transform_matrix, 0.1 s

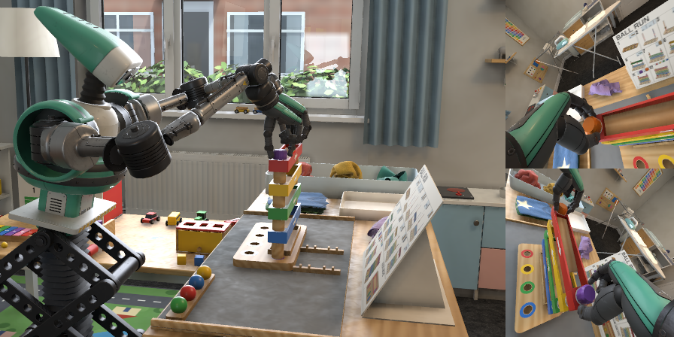R 579 -49 307, 0 0 -100, 71 70 0, 28, tips 15 17 125, 15 77 125, 7 44 74, -10 41 66, -21 39 60. L 589 229 306, 0 0 -100, -97 -26 0, 26, tips 15 -25 124, 24 -65 125, 6 -67 126, -10 -43 56, -22 -42 51. Base. Camera 731 -1541 549, -14 97 -19, 99 15 1
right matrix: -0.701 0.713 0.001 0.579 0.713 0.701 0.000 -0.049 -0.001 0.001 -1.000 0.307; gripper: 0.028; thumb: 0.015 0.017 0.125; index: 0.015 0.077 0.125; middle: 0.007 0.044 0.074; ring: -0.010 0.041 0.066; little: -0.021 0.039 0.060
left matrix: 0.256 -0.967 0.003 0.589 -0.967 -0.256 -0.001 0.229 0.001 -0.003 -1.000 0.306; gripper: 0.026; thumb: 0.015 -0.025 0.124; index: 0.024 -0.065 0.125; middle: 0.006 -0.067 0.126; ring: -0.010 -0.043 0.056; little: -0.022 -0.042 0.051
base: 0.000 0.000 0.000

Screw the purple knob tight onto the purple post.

right matrix: -0.701 0.713 0.001 0.579 0.713 0.701 -0.001 -0.048 -0.001 0.001 -1.000 0.307; gripper: 0.023; thumb: 0.015 0.022 0.125; index: 0.015 0.072 0.125; ring: -0.010 0.041 0.065
left matrix: 0.255 -0.967 0.002 0.588 -0.967 -0.255 -0.002 0.229 0.002 -0.002 -1.000 0.306; gripper: 0.012; thumb: 0.017 -0.053 0.115; index: 0.022 -0.051 0.120; middle: 0.006 -0.052 0.120; ring: -0.011 -0.043 0.056; little: -0.022 -0.042 0.050
base: 0.000 0.000 0.001
